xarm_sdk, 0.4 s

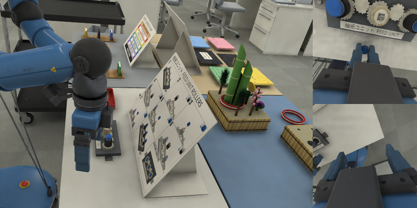R 522 -328 200, 0 0 -100, 0 -100 0, 94. L 434 -56 28, 0 0 -100, 28 -96 0, 17. Base. Camera 645 -816 651, 1 85 -53, 99 7 14
right.set_servo_cartesian([521.6, -327.9, 199.8, 180.0, 0.0, 0.0])
right.set_gripper_position(850)
left.set_servo_cartesian([434.1, -55.6, 28.2, -179.9, 0.1, 16.1])
left.set_gripper_position(154)
base.move(0.0, 0.0, 0.0)

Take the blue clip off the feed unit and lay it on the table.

right.set_servo_cartesian([521.0, -327.9, 200.0, 180.0, 0.0, 0.0])
left.set_servo_cartesian([432.8, -55.5, 17.3, -179.9, 0.1, 16.1])
left.set_gripper_position(289)
base.move(0.1, -0.1, 0.0)
